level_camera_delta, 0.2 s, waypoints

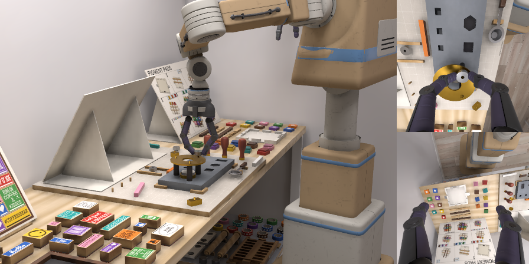R 317 139 2068, 0 100 0, -56 0 -83, 126, tips 0 -74 146, 0 74 147. L 4 431 1582, 1 100 0, 95 0 -31, 17, tips 0 17 146, 0 -17 146. Base. Camera 540, 0 23 97, 100 -1 0

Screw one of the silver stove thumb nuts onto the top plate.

R500500500 L500503500500500500485t500485494i500522491 B500500500
